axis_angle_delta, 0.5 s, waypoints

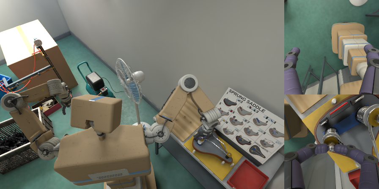R 63 -576 129, 0 0 -100, -3 -100 0, 9, tips 0 -14 129, 0 12 130. L 331 238 264, 0 0 -100, 0 -100 0, 126, tips 0 75 146, 0 -74 147. Base. Camera -374 -193 1203, 63 -3 -77, -13 -99 -7

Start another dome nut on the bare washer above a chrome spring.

right position: 0.0 0.2 -0.4; rotation: 0.00 0.01 -1.00 12.0; gripper: 0.0; thumb: 0.0 0.5 -0.2; index: 0.0 -0.8 -0.4
left position: 0.0 0.0 0.0; rotation: -0.56 -0.83 -0.05 0.1
base: 0.0 0.0 0.0
